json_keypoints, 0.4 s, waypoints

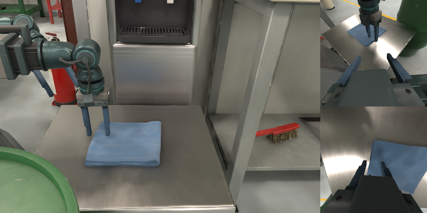R 382 -442 454, 1 -1 -100, 71 -71 2, 42. L 381 -275 539, 0 -76 -64, -100 0 0, 80. Camera 56 -971 909, 64 57 -52, 68 -74 3
{"right": {"points": [381.0, -439.9, 573.7, 360.5, -419.7, 453.2, 404.5, -463.6, 454.4]}, "left": {"points": [380.7, -183.1, 616.0, 331.1, -274.9, 538.5, 431.1, -274.7, 538.8]}}

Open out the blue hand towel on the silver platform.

{"right": {"points": [380.8, -440.2, 565.6, 360.3, -420.0, 445.1, 404.4, -463.9, 446.3]}, "left": {"points": [380.1, -182.3, 608.2, 330.5, -274.0, 530.7, 430.5, -273.9, 531.0]}}
